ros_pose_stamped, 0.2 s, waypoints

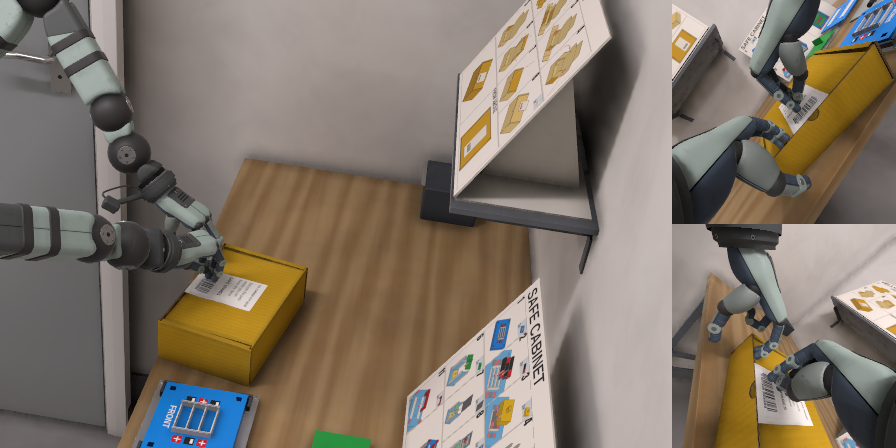R 590 149 878, 20 34 -92, 60 70 39, 0, tips 12 43 101, 21 39 104, 3 40 105, -11 42 103. L 555 214 860, 18 -4 -98, -96 19 -18, 50, tips 12 -8 104, 20 -70 105, 5 -71 105, -9 -34 55. Base. Camera 894 -1083 1812, -7 84 -54, 98 15 10
right_pose: {position: {x: 0.5900, y: 0.1492, z: 0.8776}, orientation: {x: 0.335, y: 0.921, z: 0.197, w: 0.036}}
right_gripper: {position: 0.0000}
right_thumb: {thumb_x: 0.0120, thumb_y: 0.0430, thumb_z: 0.1006}
right_index: {index_x: 0.0207, index_y: 0.0392, index_z: 0.1043}
right_middle: {middle_x: 0.0027, middle_y: 0.0398, middle_z: 0.1048}
right_ring: {ring_x: -0.0108, ring_y: 0.0420, ring_z: 0.1025}
left_pose: {position: {x: 0.5550, y: 0.2138, z: 0.8596}, orientation: {x: -0.633, y: 0.769, z: -0.071, w: 0.058}}
left_gripper: {position: 0.0501}
left_thumb: {thumb_x: 0.0123, thumb_y: -0.0078, thumb_z: 0.1043}
left_index: {index_x: 0.0196, index_y: -0.0702, index_z: 0.1048}
left_middle: {middle_x: 0.0054, middle_y: -0.0708, middle_z: 0.1052}
left_ring: {ring_x: -0.0086, ring_y: -0.0340, ring_z: 0.0552}
base: {forward: 0.0000, left: 0.0000, turn_left: 0.000}

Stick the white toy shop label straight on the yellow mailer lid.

right_pose: {position: {x: 0.5836, y: 0.1528, z: 0.8699}, orientation: {x: 0.335, y: 0.921, z: 0.196, w: 0.035}}
right_thumb: {thumb_x: 0.0086, thumb_y: 0.0374, thumb_z: 0.1027}
right_index: {index_x: 0.0216, index_y: 0.0412, index_z: 0.1051}
right_middle: {middle_x: 0.0025, middle_y: 0.0404, middle_z: 0.1053}
right_ring: {ring_x: -0.0108, ring_y: 0.0429, ring_z: 0.1025}
left_pose: {position: {x: 0.5541, y: 0.2144, z: 0.8566}, orientation: {x: -0.633, y: 0.769, z: -0.068, w: 0.055}}
left_gripper: {position: 0.0493}
left_thumb: {thumb_x: 0.0124, thumb_y: -0.0078, thumb_z: 0.1044}
left_index: {index_x: 0.0195, index_y: -0.0700, index_z: 0.1048}
left_middle: {middle_x: 0.0053, middle_y: -0.0685, middle_z: 0.1054}
left_ring: {ring_x: -0.0085, ring_y: -0.0340, ring_z: 0.0553}
base: {forward: -0.0001, left: 0.0000, turn_left: 0.000}
